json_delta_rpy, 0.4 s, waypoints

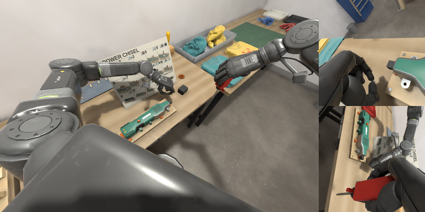R 496 -77 250, 31 15 -94, -56 82 -5, 36, tips 5 19 124, 21 68 125, 4 72 126, -13 66 122, -28 63 109. L 464 173 57, 2 -11 -99, -39 91 -11, 0, tips 17 -35 106, 19 -54 108, 7 -44 68, -10 -41 61, -22 -40 55. Base. Head 26 57. Camera 57 30 593, 48 23 -84, 43 -90 0

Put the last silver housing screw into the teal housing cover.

{"right": {"position": {"x": -5.6, "y": 54.5, "z": -6.8}, "rotation": {"roll": -1.9, "pitch": 0.9, "yaw": 0.0}, "grip": 0.21, "thumb": {"thumb_x": 7.0, "thumb_y": 40.0, "thumb_z": -12.9}, "index": {"index_x": -0.7, "index_y": -20.8, "index_z": -7.1}, "middle": {"middle_x": 0.2, "middle_y": -16.8, "middle_z": -6.0}, "ring": {"ring_x": 1.1, "ring_y": -4.4, "ring_z": -1.3}, "little": {"little_x": 0.9, "little_y": -0.3, "little_z": -0.1}}, "left": {"position": {"x": -13.8, "y": 3.2, "z": 4.8}, "rotation": {"roll": -2.7, "pitch": 9.8, "yaw": 7.6}, "thumb": {"thumb_x": 0.3, "thumb_y": -2.8, "thumb_z": -1.0}, "index": {"index_x": -0.4, "index_y": 2.3, "index_z": -1.1}, "middle": {"middle_x": 0.0, "middle_y": 0.0, "middle_z": -0.1}, "ring": {"ring_x": -0.1, "ring_y": -0.1, "ring_z": -0.1}, "little": {"little_x": 0.2, "little_y": 0.0, "little_z": -0.1}}, "base": {"forward": 0.1, "left": -0.1, "turn_left": 0.0}}
